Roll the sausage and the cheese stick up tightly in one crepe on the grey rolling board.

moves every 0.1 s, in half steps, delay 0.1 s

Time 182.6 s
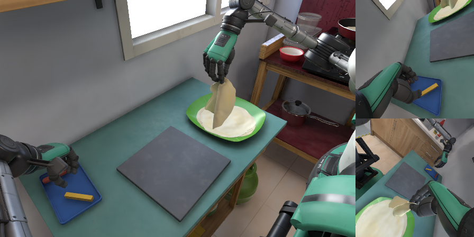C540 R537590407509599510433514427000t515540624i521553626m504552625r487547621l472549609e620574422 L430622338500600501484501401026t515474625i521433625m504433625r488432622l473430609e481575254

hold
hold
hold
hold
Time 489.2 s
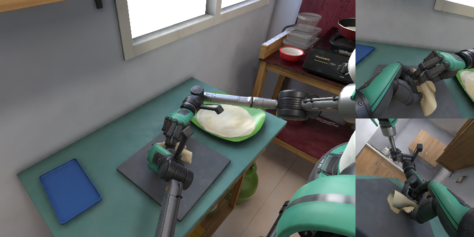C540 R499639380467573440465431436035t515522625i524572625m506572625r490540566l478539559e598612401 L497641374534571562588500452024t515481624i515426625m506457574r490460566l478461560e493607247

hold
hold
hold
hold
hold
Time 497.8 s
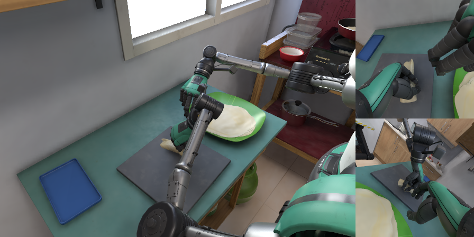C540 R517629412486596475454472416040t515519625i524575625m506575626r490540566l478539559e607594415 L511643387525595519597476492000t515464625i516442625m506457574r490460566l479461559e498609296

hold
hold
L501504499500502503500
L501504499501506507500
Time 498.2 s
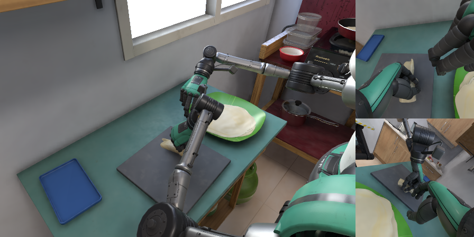C540 R517629412486596475454472416040t515519625i524575625m506575626r490540566l478539559e607594415 L511643387525595519597476492000t515464625i516443625m506457574r490460566l479461559e498609296

L501504499501510510500i499498501
L504502499501512513500
L504502499502514514500i499497501
L501502499502518511500i499497501
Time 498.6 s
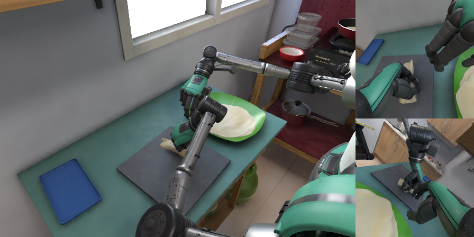C540 R517629412486596475454472416040t515519625i524575625m506575626r490540566l478539559e607594415 L511643386521596518597482487000t515464625i516445625m506457574r490460566l479461559e498609295

L499502499501522507500
L499502499500524503500i499497501e484490482
L499502499500526500500
L499502499500526500500i499496500
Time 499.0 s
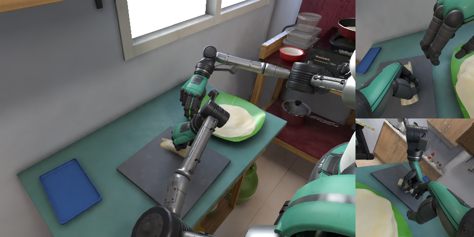C540 R517629412486596475454472416040t515519625i524575625m506575626r490540566l478539559e607594415 L511643386516597517596489473000t515464625i516444626m506457574r490460566l479461559e495607292

L499502499500524500500
L497502497500524500500
L499502499500526500500
L499502499500526500500
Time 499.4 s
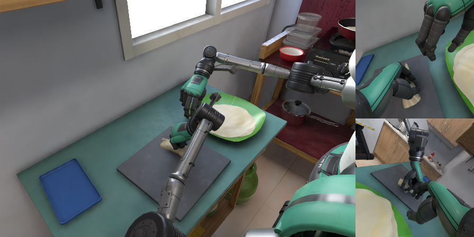C540 R517629412486596475454472416040t515519625i524575625m506575626r490540566l478539559e607594415 L511643386519597514589489456000t515464625i516443625m506457574r490460566l479461559e493606288

L499502499499524499500i499497501
L497502500499520499500
L500502500500516500500
L500502500501512499500
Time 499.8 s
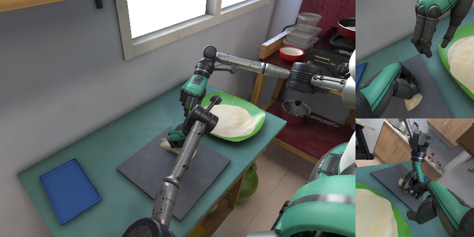C540 R517629412486596475454472416040t515519625i524575625m506575626r490540566l478539559e607594415 L510643385521597510580489441000t515464625i516442625m506457574r490460566l479461559e491605285

Li499498501
L499502499500502500500
hold
hold
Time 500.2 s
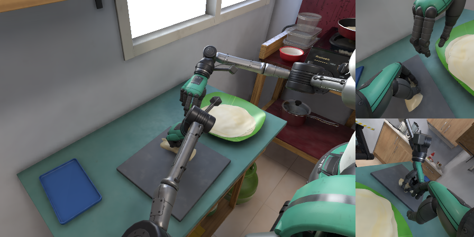C540 R517629412486596475454472416040t515519625i524575625m506575626r490540566l478539559e607594415 L510643385522597509575489435000t515464625i516442626m506457574r490460566l479461559e491605284

L500504500500504500500
L500504500500508500500
L499504499500512500500i500499500
L499504499500514500500
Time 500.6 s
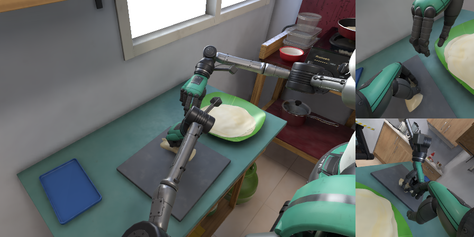C540 R517629412486596475454472416040t515519625i524575625m506575626r490540566l478539559e607594415 L510643385522597509573489433000t515464625i516442626m506457574r490460566l479461559e491604284

L499504499500518500500e492490491
L499504499501520501500
L499502499501520501500i499498500
L500502497500520500500
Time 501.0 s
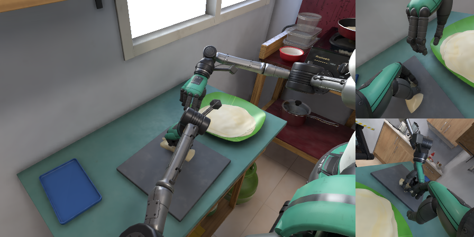C540 R517629412486596475454472416040t515519625i524575625m506575626r490540566l478539559e607594415 L510643385522597507565491424000t515464625i516443625m506457574r490460566l479461559e489603282

L499502499499520499500
L497502500499520499500
L497502500500520500500
L499502501500520500500
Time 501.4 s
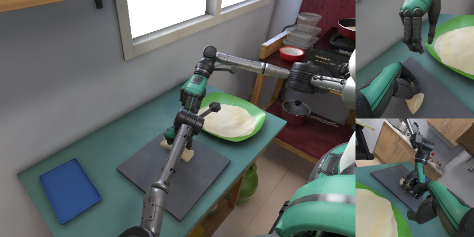C540 R517629412486596475454472416040t515519625i524575625m506575626r490540566l478539559e607594415 L509643385523597503553490416000t515464625i516442625m506457574r490460566l479461559e488602280

L500502500500520500500
L500502500500518500500
L499502499500514500500
L499502499500510500500
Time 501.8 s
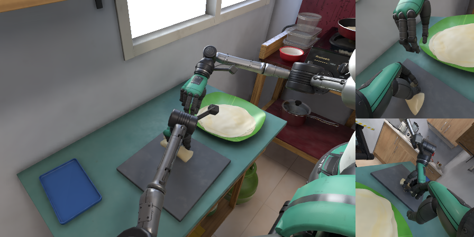C540 R517629412486596475454472416040t515519625i524575625m506575626r490540566l478539559e607594415 L509644385523597500541490410000t515464625i516442625m506457574r490460566l479461559e488601280

hold
hold
L499502501499508501500i500500501
L499502501496516501500t500499500i500501501
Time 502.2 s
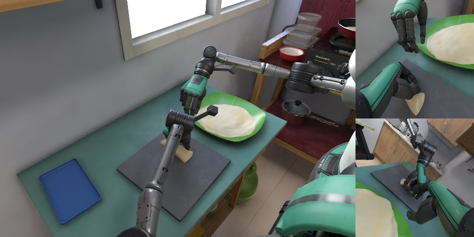C540 R517629412486596475454472416040t515519625i524575625m506575626r490540566l478539559e607594415 L509643385523597499536491407000t515464625i516442625m506457574r490460566l479461559e488601279

L499502501494520502500t500495498i500503499m500500499r500500499
L499502501496520504500t500492498i501505498m500500497r500500497l500500498
L500502503496520504500t500495499i501502499
L500500503496518501500t500496499i500502499m500500497r500500497l500500497
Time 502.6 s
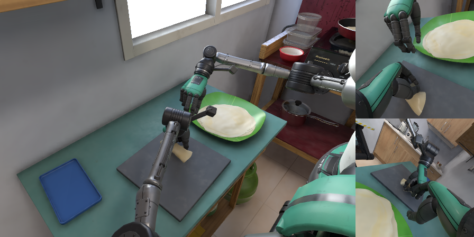C540 R517629412486596475454472416040t515519625i524575625m506575626r490540566l478539559e607594415 L508644385521598493524488404000t515459623i516446624m506456573r490460565l479461559e487599281

L500500503496518501500t500496499m500500497r500500497
L499500501497518503500m500500497l500499498
L500500500497520505500m500500497r500499498l500499498
L500500500497520505500r500499498
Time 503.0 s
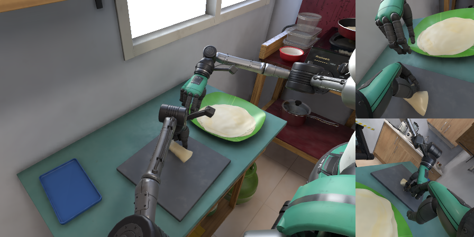C540 R517629412486596475454472416040t515519625i524575625m506575626r490540566l478539559e607594415 L508644385518598488510486402000t515458624i517446624m507456569r490460561l479461556e488598284

L501500501498520504500m500500498l500499499
L499500501498518504500r500499499
L500500500498518504500e498490507
L500500500498518504500
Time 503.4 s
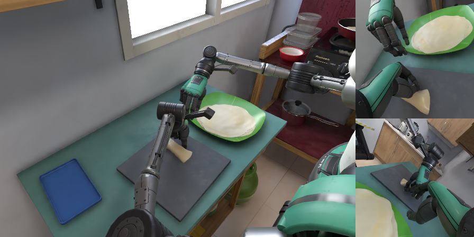C540 R517629412486596475454472416040t515519625i524575625m506575626r490540566l478539559e607594415 L508644385512598484496484401000t515458624i516446624m507456567r490459559l478459554e488597286

L500500500498520504500
L500500500498518504500
L500502500501512501500t500499500i500502500m500500502r500500501l501501501
L500502497503504500500t500502501i500499501m500499504r499500503l500500502
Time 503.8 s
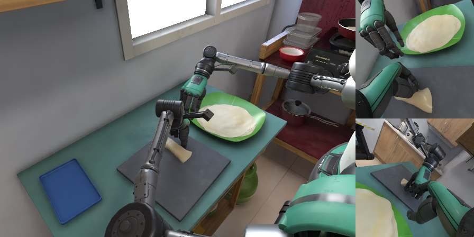C540 R517629412486596475454472416040t515519625i524575625m506575626r490540566l478539559e607594415 L508644385506598482483483403000t515458624i516446624m507456566r490458559l478459554e488596288

L499502496503500500500t500504500i500497501m500500505r499500504l501502503
L499502496503500500500t500504500i500496501m500499504l500502503
Li499496501m500501504r500500502l500501503
L499502499501500499500t500503500i499495501r500500502l500500502
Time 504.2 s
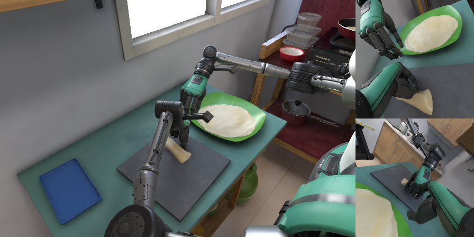C540 R517629412486596475454472416040t515519625i524575625m506575626r490540566l478539559e607594415 L507643385506599484481485403000t515461624i517445625m507456572r490458563l479461557e487596287

L500502497501500499500
L500502497503502500500t500502500i499494501r500501501
L501502499503502500500i499494501
L500502497501500499500r500501501
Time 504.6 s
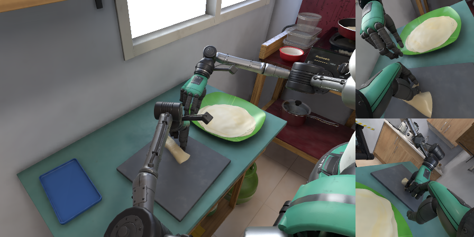C540 R517629412486596475454472416040t515519625i524575625m506575626r490540566l478539559e607594415 L507643385506599485480487403000t515464624i516444625m507457574r490459565l478461559e487596286

L500502497501500499500i499494501
Li499497501
L500502500t500496499i500503499m500500498r500500499l500500499
Li501504499m500500497r500500497l501500497
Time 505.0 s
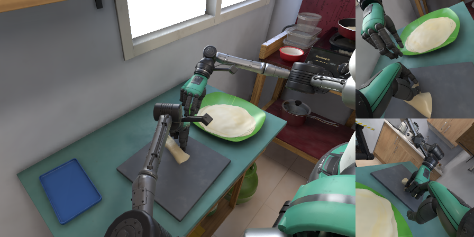C540 R517629412486596475454472416040t515519625i524575625m506575626r490540566l478539559e607594415 L507643384506599487479488403000t515464624i516441625m507457574r490460566l478461559e487597285

Lt500496499m500500497
Lm500500497r500500497l501499497
Lt499504502i499496502m500500502r500500502l500500502
L500498500499498501500i499495502r500500502l500500502
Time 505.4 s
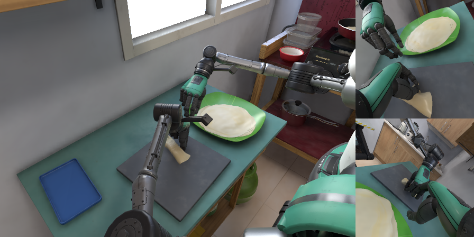C540 R517629412486596475454472416040t515519625i524575625m506575626r490540566l478539559e607594415 L507644384506599486479488403000t516460623i517446624m507457571r490460563l479461556e487597285

L501494501496494501500t500504501i499494502l500501502
L501494501493494501500t500501500m499500502r500500502l500500502
L501492501490494501500
L503490503490492501500i500501500
